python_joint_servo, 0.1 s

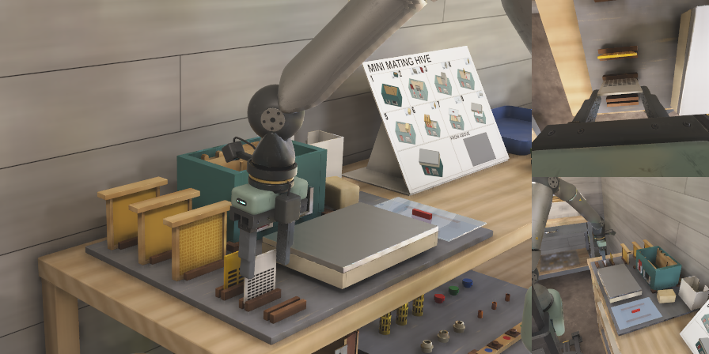R joints 48 28 -5 110 0 39 37, 334 -392 81, 0 -5 -100, -100 -1 0, 63. Torso joints 530. Base. Camera 1129 364 554, -69 -66 -30, -70 72 3
arm.servo_j([0.844, 0.494, -0.083, 1.920, 0.007, 0.689, 0.644])
arm.gripper.move(0.063)
torso.move(0.530)
base.move(0.000, 0.000, 0.000)

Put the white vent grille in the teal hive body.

arm.servo_j([0.872, 0.452, -0.089, 1.913, 0.009, 0.736, 0.608])
arm.gripper.move(0.058)
